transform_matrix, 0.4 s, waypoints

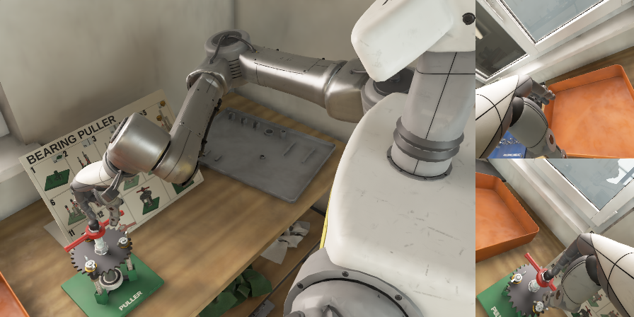R 567 10 247, 0 1 -100, 100 6 1, 18, tips 15 26 135, 17 75 136, 7 47 79, -11 44 71. L 596 376 342, 0 0 -100, -99 -11 0, 104, tips 9 10 133, 25 -112 135, 6 -113 135, -11 -113 131. Base. Camera 88 408 854, 33 -70 -63, -91 -42 0
right matrix: -0.059 0.998 0.005 0.567 0.998 0.059 0.005 0.010 0.005 0.005 -1.000 0.247; gripper: 0.018; thumb: 0.015 0.026 0.135; index: 0.017 0.075 0.136; middle: 0.007 0.047 0.079; ring: -0.011 0.044 0.071
left matrix: 0.110 -0.994 -0.005 0.596 -0.994 -0.110 0.002 0.376 -0.003 0.004 -1.000 0.342; gripper: 0.104; thumb: 0.009 0.010 0.133; index: 0.025 -0.112 0.135; middle: 0.006 -0.113 0.135; ring: -0.011 -0.113 0.131
base: 0.000 0.000 0.000

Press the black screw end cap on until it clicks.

right matrix: -0.060 0.998 0.003 0.568 0.998 0.060 0.004 0.011 0.004 0.003 -1.000 0.243; thumb: 0.014 0.026 0.135; index: 0.016 0.074 0.136; middle: 0.007 0.047 0.080
left matrix: 0.109 -0.994 -0.004 0.596 -0.994 -0.109 0.003 0.375 -0.004 0.004 -1.000 0.342
